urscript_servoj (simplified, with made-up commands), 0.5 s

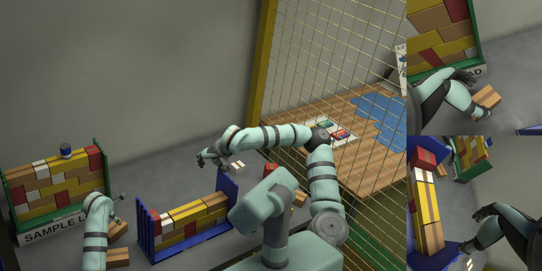R joints 118 62 -72 112 114 -101 76, 498 -99 276, 10 -27 -96, 88 47 -5, 63, tips 12 1 105, 18 77 105, 3 77 105. L joints 53 41 -10 93 82 -106 86, 618 225 91, -4 -46 -89, -96 -24 17, 63, tips 13 -2 105, 18 -77 105, 3 -77 105. Torso joints 198. Base. Camera -393 556 1188, 67 -46 -58, -53 -84 5
right: servoj([2.0627, 1.0767, -1.2622, 1.9542, 1.9887, -1.7626, 1.3231])
right: rq_move(56)
right: set_thumb([0.012, 0.001, 0.105])
right: set_index([0.018, 0.077, 0.105])
right: set_middle([0.003, 0.077, 0.105])
left: servoj([0.9193, 0.7196, -0.1826, 1.6195, 1.4347, -1.8450, 1.5022])
left: rq_move(57)
left: set_thumb([0.013, -0.002, 0.105])
left: set_index([0.018, -0.077, 0.105])
left: set_middle([0.003, -0.077, 0.105])
set_torso([0.198])
set_base([0.000, 0.000, 0.0000])

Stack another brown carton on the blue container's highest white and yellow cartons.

right: servoj([2.0652, 1.0764, -1.2643, 1.9533, 1.9915, -1.7654, 1.3256])
right: rq_move(55)
right: set_thumb([0.012, 0.002, 0.105])
left: servoj([0.8728, 0.6908, -0.1825, 1.6146, 1.3696, -1.7913, 1.5084])
left: rq_move(56)
